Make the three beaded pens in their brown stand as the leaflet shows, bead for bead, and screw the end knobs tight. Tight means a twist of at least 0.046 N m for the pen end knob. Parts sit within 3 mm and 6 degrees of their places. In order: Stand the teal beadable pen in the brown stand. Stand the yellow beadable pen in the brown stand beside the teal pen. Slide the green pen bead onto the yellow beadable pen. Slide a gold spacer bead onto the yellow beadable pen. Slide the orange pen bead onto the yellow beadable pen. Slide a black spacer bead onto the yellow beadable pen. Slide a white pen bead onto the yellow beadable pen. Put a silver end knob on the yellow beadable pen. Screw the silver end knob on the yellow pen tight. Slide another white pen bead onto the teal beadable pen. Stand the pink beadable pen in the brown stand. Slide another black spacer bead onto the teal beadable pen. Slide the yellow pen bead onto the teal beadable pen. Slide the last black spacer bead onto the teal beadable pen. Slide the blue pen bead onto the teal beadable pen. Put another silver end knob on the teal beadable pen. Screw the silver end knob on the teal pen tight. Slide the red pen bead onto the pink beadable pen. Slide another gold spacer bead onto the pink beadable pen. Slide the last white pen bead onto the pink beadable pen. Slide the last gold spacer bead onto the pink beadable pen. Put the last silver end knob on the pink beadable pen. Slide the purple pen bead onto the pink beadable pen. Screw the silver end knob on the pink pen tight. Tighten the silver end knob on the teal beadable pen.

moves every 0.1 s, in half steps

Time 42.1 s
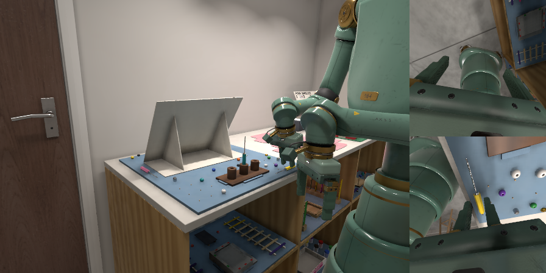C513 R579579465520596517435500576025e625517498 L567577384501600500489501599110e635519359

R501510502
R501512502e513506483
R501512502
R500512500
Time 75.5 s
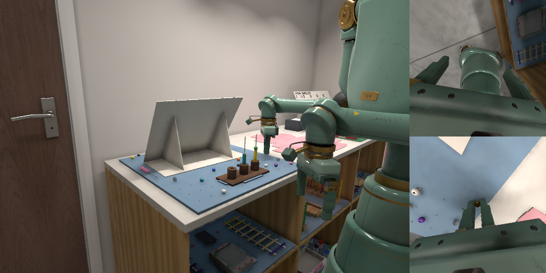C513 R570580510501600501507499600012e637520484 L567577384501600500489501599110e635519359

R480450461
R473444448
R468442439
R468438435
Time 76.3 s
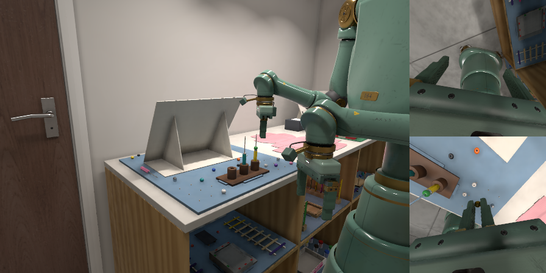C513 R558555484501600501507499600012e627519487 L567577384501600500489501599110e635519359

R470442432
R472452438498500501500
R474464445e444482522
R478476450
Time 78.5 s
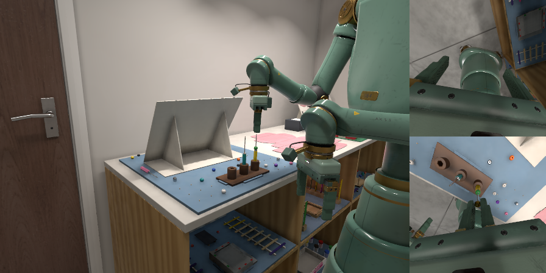C513 R547546462500600501507499600012e609515487 L567577384501600500489501599110e635519359

R500506500
R502506499
R502506499
R500506500
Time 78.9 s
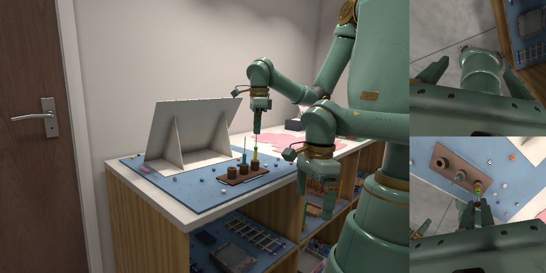C513 R547548462500600501507499600012e610516485 L567577384501600500489501599110e635519359

R500506500
R500504500
R500506500
R500508500
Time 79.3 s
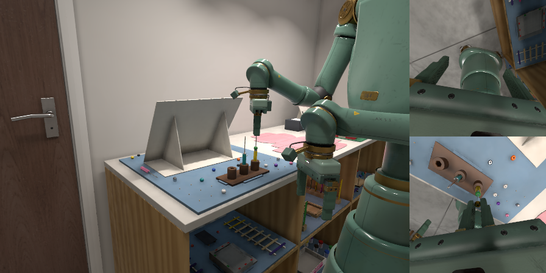C513 R547549462500600501507499600012e611516484 L567577384501600500489501599110e635519359

R502510499
R500510500
R501510502
R501510502
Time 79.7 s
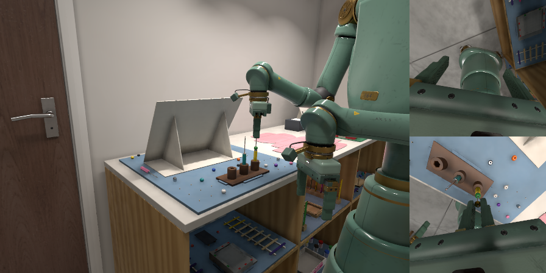C513 R547551462500600501507499600012e612517482 L567577384501600500489501599110e635519359

R502510499
R502510499
R500510500
R500510500
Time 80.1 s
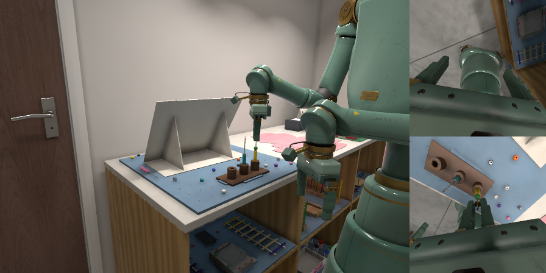C513 R547554462500600501507499600012e614517480 L567577384501600500489501599110e635519359

R500510500
R500508500
R502508499
R500510500
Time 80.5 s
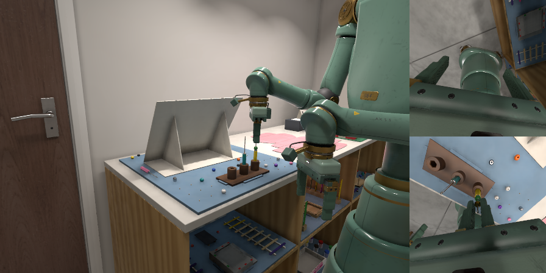C513 R547556462500600501507499600012e615517478 L567577384501600500489501599110e635519359

R500510500
R500510500
R500510500
R500510500
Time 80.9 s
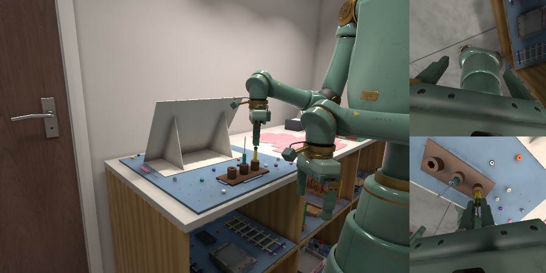C513 R547558462500600501507499600012e615518476 L567577384501600500489501599110e635519359

R500508500
hold
hold
hold
R500498500500500500513
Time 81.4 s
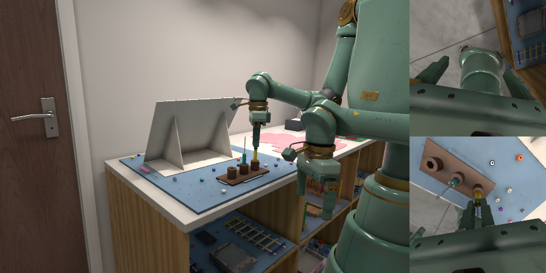C513 R547559462500600501507499600012e616518475 L567577384501600500489501599110e635519359

hold
hold
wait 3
R498498501
R496496501
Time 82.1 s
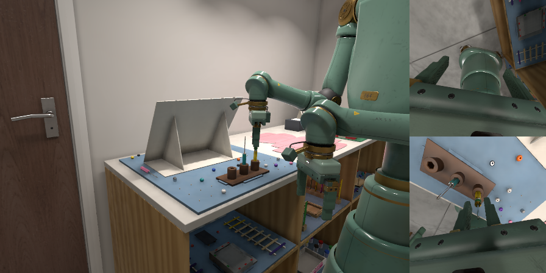C513 R547559462500600501507499600025e615518475 L567577384501600500489501599110e635519359

R490494501
R484494503e482496509
R481494507500498500500
R482494509500494500500
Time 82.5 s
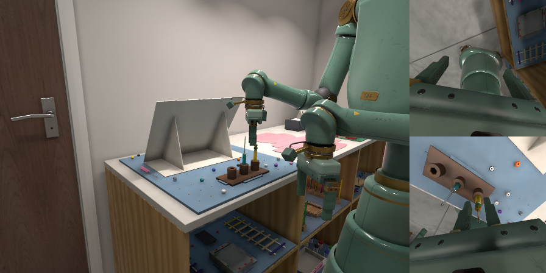C513 R543558463500600501506499600025e612517477 L567577384501600500489501599110e635519359

R486498514500488500500
R488502519500482500500
R492506526500474500500
R496510531500470500500
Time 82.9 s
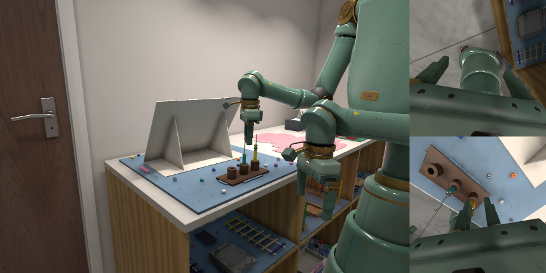C513 R541559467501600501490499599025e610516480 L567577384501600500489500599110e635519359

R499512534500468500500
R499510532501466502500
R499510534501466502500
R500514536500466500500
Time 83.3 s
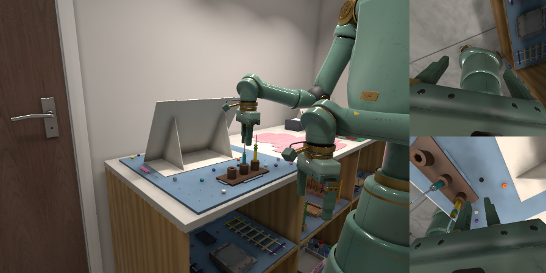C513 R540561475500600501465499594025e610516486 L567577384501600500489500599110e635519359

R497520539500466500500
R496528542503468501500e507502502
R491538548503472503500e508506480
R490548548503474503500e503504478
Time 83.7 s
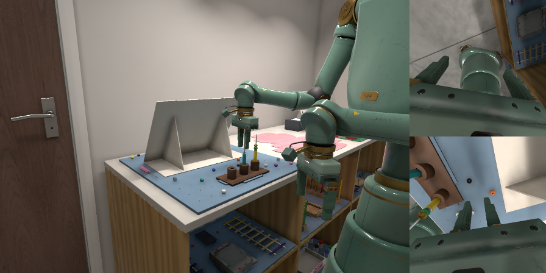C513 R538568484499600502445497583025e611516487 L567577383501600500489501599110e635519359

R490552548505478502500e498502475
R490548544505482502500
R494538530503488503500
R496526518503494503500
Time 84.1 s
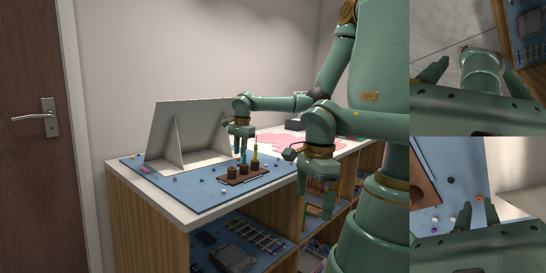C513 R536578492497600505435495576025e610516484 L567577384501600500489501599110e635519359

R498520507e499500485
R501516502
R502516499e499500479
R502514499
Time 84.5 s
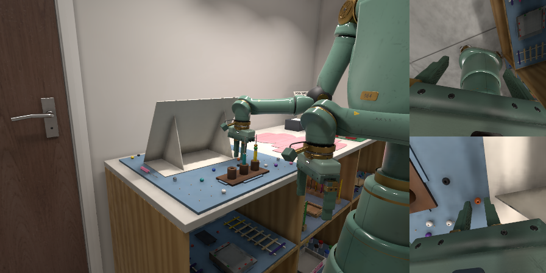C513 R536582493497600505435494576025e610516481 L567577384501600500489501599110e635519359

R499510498
R500504500
hold
hold
R500500500
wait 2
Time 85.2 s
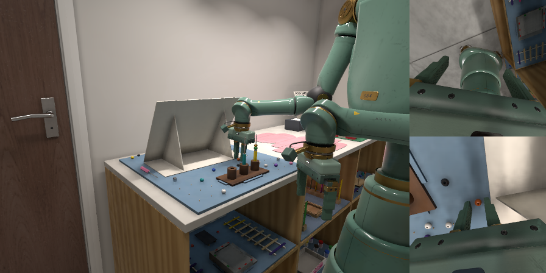C513 R536583493496600505435494576025e609516480 L567577384501600500489501599110e635519359

R499502498500500500496
R497504499
R496504501
R496502501
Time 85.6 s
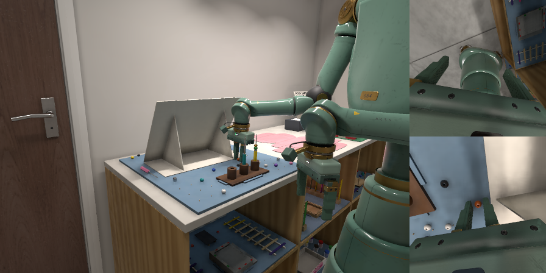C513 R535584493497600505435494576021e609516480 L567577384501600500489501599110e635519359

hold
R500500500
R500500500500500500497
hold
R502500499500500500497
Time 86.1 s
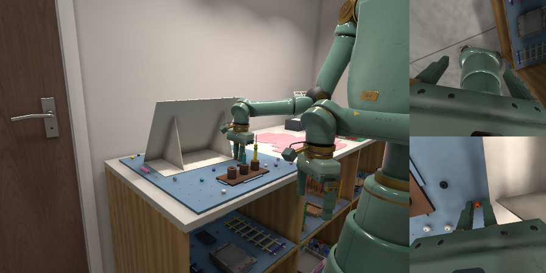C513 R535584493496600505435494576018e608515480 L567577384501600500489501599110e635519359

hold
R500500500500500500497
hold
R500498500500500500497
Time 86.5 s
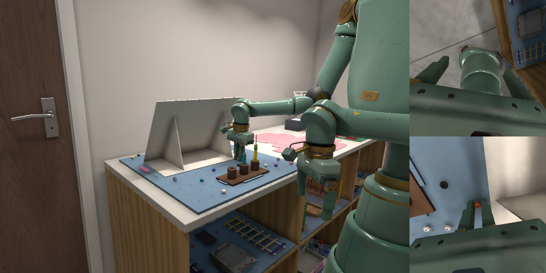C513 R535584493496600505435494576014e608515480 L567577384501600500489501599110e635519359

hold
R502500499500500500497
R502500499500500500497
R500500500500500500497
R500500500500500500497
R500498500500500500497
R500498500500500500497
R500500500500500500497
R500500500500500500497
R500500500500500500497
R500498500500500500497
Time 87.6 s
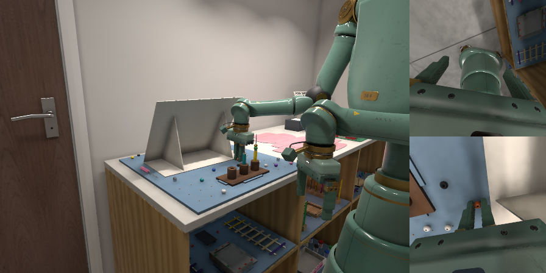C513 R535584493497600505435494576014e608515480 L567577384501600500489501599110e635519359

R502496499500500500497
R502492499500500500497
R503482497500500500497
R504470492500502500497
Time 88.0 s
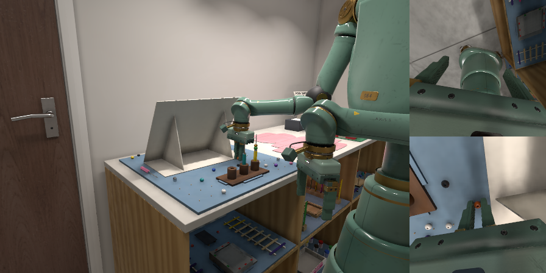C513 R535582493497600505435494576014e609516480 L567577384501600500489501599110e635519359

R507456485500504500497
R509446478500504500500
R514438467498508501497
R518432460498510501497
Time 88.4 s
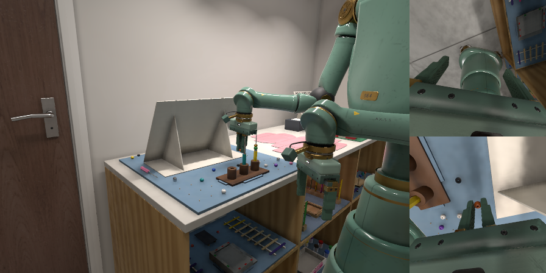C513 R537573489496600505437493578014e612517480 L567577384501600500489501599110e635519359

R518430455499514498497
R516432456499520498497
R516436460499524498497
R514438463499528498497
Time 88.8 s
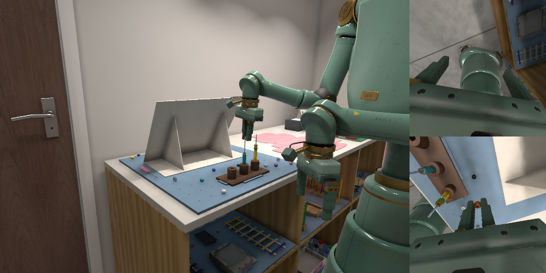C513 R541556479496600506450493586014e614517481 L567577384501600500489501599110e635519359

R511444466499528498497
R509452465499528498497
R510462462499524498497
R513472464500518500497
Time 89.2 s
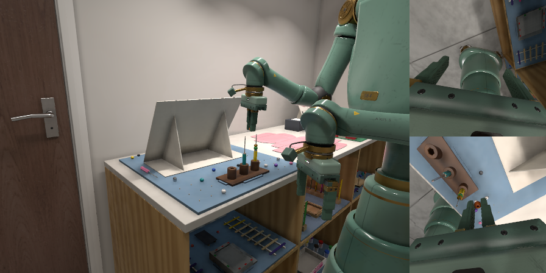C513 R544546471498600506467494594014e610516484 L567577384501600500489501599110e635519359

R513482464500510500497e487494517
R513492464499506498497e489494517
R511500471499502498497
R507502478497500499497
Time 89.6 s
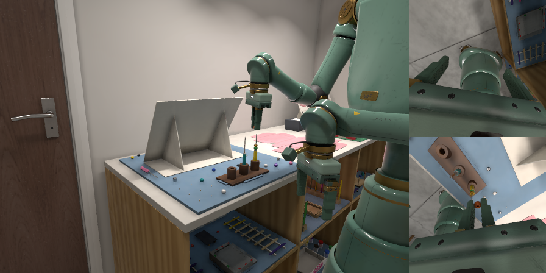C513 R546544464498600506473493596014e609515487 L567577384501600500489500599110e635519359

R505502485498500501497
R504502492500500500497
R501502497500500500497
R500500500500500500497
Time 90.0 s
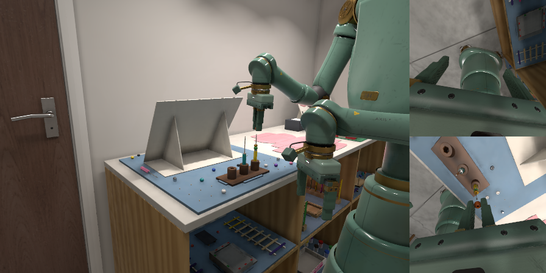C513 R547544462498600506473494596014e609515485 L567577384501600500489501599110e635519359

R500500500500500500497
R500498500500500500497
R502498499500500500497
R500500500500500500497
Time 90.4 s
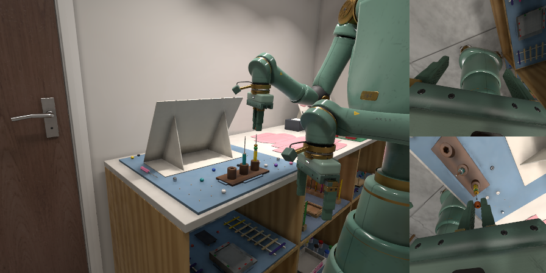C513 R547544462498600506473494596014e609515485 L567577384501600500489501599110e635519359

R500500500500500500497
R500500500500500500497
R500500500500500500497
R500502500500500500497
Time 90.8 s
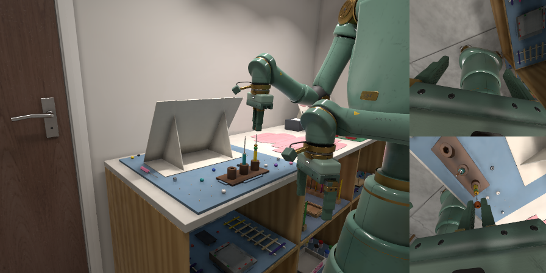C513 R547544462499600506473494596014e609515485 L567577384501600500489501599110e635519359

R500504500500500500497
R500504500500500500497
R499504498500500500497
R500506500500500500497
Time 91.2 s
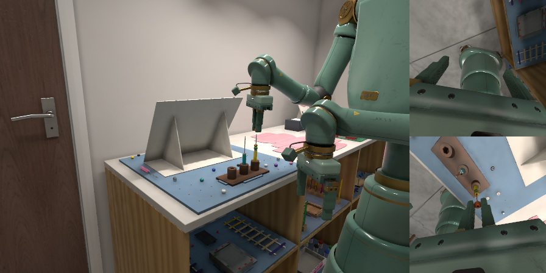C513 R547546462499600506473494596014e610516483 L567577384501600500489501599110e635519359

R500506500500500500497
R500506500500500500497
R500506500500500500497
R500506500500500500497
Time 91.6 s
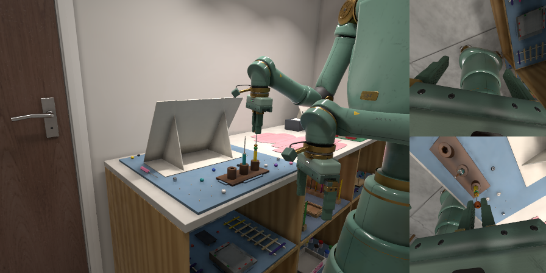C513 R547547462499600506473494596014e611516481 L567577384501600500489501599110e635519359

R502506499501500502497
R502506499501500502497
R502506499
R500506500500500500497
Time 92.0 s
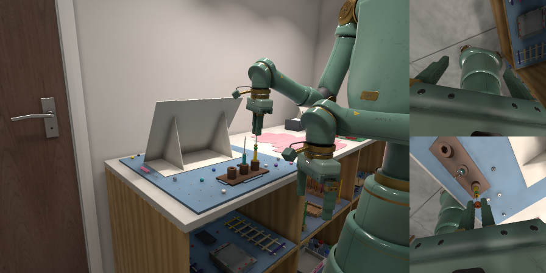C513 R547549462498600506473494596014e613517479 L567577384501600500489501599110e635519359

R500508500500500500497
R500510500500500500497
R502510499500500500497
R501508502500500500497
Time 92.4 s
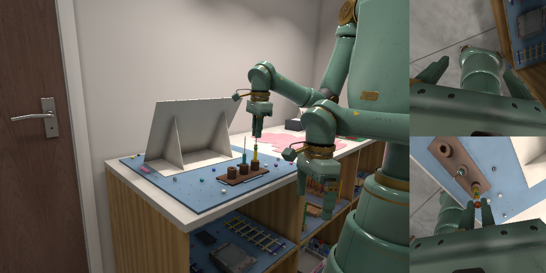C513 R547551462498600506473494596014e614517477 L567577384501600500489501599110e635519359

R501508502500500500497
R500510500500500500497
R502510499500500500497
R500510500500500500497
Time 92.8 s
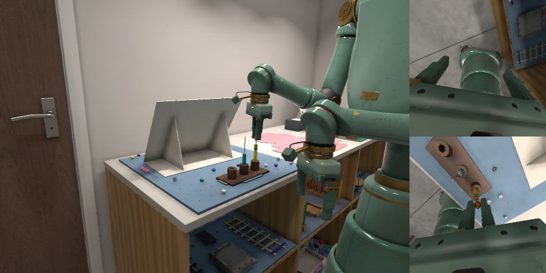C513 R547553462499600506473494596014e615517475 L567577384501600500489501599110e635519359

R500510500500500500497
R500510500500500500497
R502510499500500500497
R502510499501500502497
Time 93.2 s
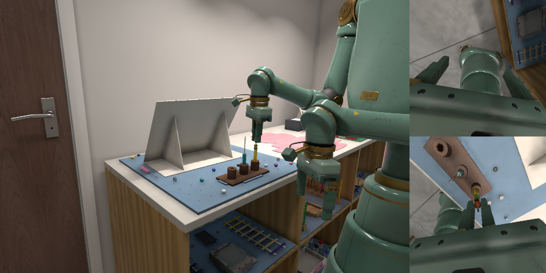C513 R547555462499600505473494596014e616518473 L567577384501600500489501599110e635519359

R500508500501500502497
R500504500500500500497
R500502500500500500497
R500500500500500500497
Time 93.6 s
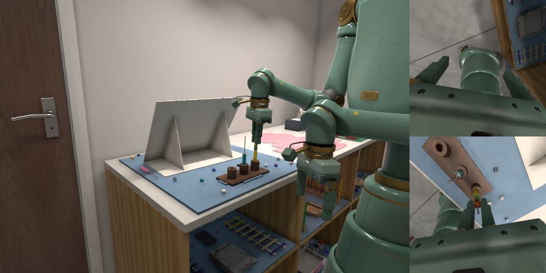C513 R547557462498600506473494596014e617518472 L567577384501600500489501599110e635519359

R500498500500500500497
R500498500500500500497
R500500500500500500512
hold
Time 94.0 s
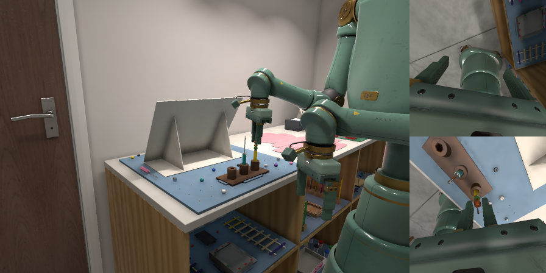C513 R547557462499600506473494596026e616518472 L567577384501600500489501599110e635519359

hold
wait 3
R498498501
R496498499
R489496498
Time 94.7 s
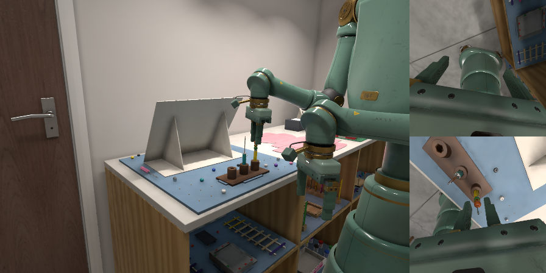C513 R546556462499600506473494596026e616518472 L567577384501600500489501599110e635519359

R483496495
R480498498500498500500
R480500503500494500500
R481508511497486499500
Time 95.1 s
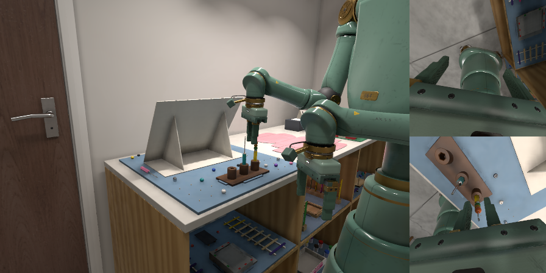C513 R542556462499600506471494595026e612516471 L567577383501600500489500599110e635519359

R478512523497480499500
R479518531497476499500
R480522535497472499500
R482526538496470499500
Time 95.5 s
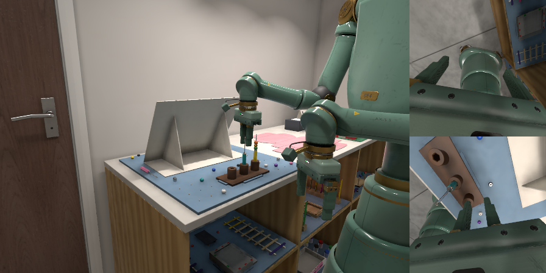C513 R537560468500600504454497589026e609516474 L567577384501600500489500599110e635519359

R484532538496472499500
R489544534497476499500
R490552527498482501500
R491554518498490501500
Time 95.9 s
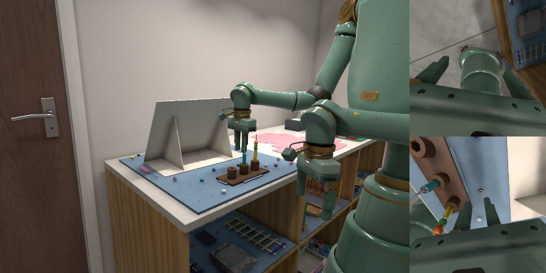C513 R534569475500600501439499579026e607515477 L567577384501600500489501599110e635519359

R495550510500496500500
R498540505501498502500
R499530503
R500522500
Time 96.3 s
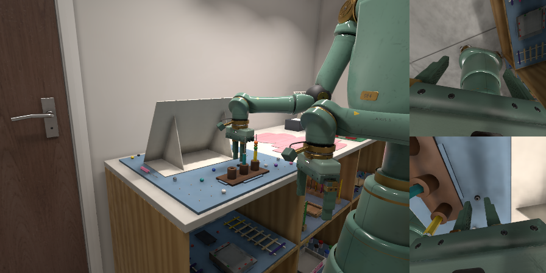C513 R533579476500600501437500578026e605514475 L567577384501600500489501599110e635519359

R500518500
R502514499
R502512499
R502508499
